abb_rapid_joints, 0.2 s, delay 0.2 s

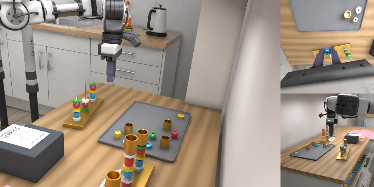R joints -73 96 84 121 82 92 108, 643 90 153, 1 1 -100, 40 -92 -1, 23. Torso joints 636. Base. Camera 1141 -587 436, -45 81 -37, 85 52 9
MoveAbsJ [-73.2,96.2,84.0,121.0,82.3,92.2,108.5], vmax, fine, tool0;
g_MoveTo 23.5;
Set_torso [636.2];
Set_base [0.0,0.0,0.0];

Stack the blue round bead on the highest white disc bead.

MoveAbsJ [-76.9,98.4,78.0,132.6,75.8,93.4,99.7], vmax, fine, tool0;
g_MoveTo 19.2;
Set_base [-0.3,0.1,0.0];
